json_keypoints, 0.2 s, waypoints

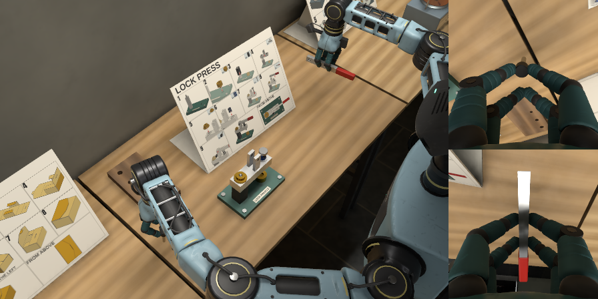R 465 -537 149, 0 0 -100, -7 -100 0, 6, tips 19 -11 131, 19 12 131, -19 11 131, -19 -11 131. L 584 250 146, 0 0 -100, 67 75 0, 12, tips 19 12 130, 19 -16 131, -19 -3 130, -19 7 131. Base. Camera 154 663 1156, 32 -54 -78, -86 -51 0
{"right": {"points": [465.1, -537.0, 269.3, 465.9, -524.2, 149.2, 464.0, -550.3, 149.3], "thumb": [18.6, -10.5, 130.8], "index": [18.6, 11.9, 130.7], "middle": [-18.6, 11.5, 130.7], "ring": [-18.6, -11.1, 130.5]}, "left": {"points": [583.4, 249.4, 266.2, 594.2, 261.6, 146.3, 572.9, 237.8, 146.2], "thumb": [18.7, 11.9, 130.0], "index": [18.6, -16.2, 130.8], "middle": [-18.6, -3.3, 130.4], "ring": [-18.6, 7.2, 130.7]}, "base": [0.0, 0.0, 0.000]}

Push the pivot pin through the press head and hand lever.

{"right": {"points": [465.6, -537.5, 269.0, 466.0, -527.7, 149.0, 464.5, -547.6, 149.0], "thumb": [18.6, 2.4, 125.4], "index": [18.6, -8.9, 120.5], "middle": [-18.6, -9.1, 120.5], "ring": [-18.6, 8.9, 120.6]}, "left": {"points": [583.6, 248.6, 266.2, 590.4, 256.5, 146.2, 577.1, 241.5, 146.2], "thumb": [18.7, -0.6, 124.8], "index": [18.6, 3.8, 122.0], "middle": [-18.6, 15.3, 119.2], "ring": [-18.6, -12.0, 120.3]}, "base": [-42.5, -6.6, 0.065]}
